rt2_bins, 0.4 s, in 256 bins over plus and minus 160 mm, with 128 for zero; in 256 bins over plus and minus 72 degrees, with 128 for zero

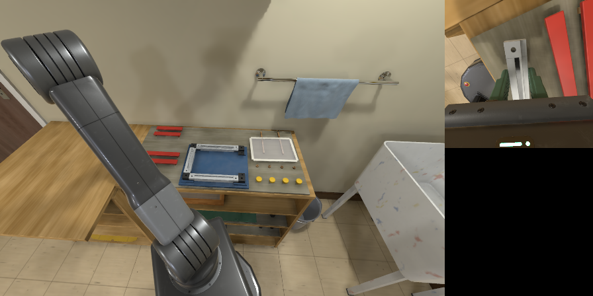R 510 145 829, 1 0 -100, 74 -67 1, 29. Base. Camera -93 -28 1486, 65 -26 -72, -37 -93 0

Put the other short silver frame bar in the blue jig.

0 113 76 169 128 129 152 255 128 128 128
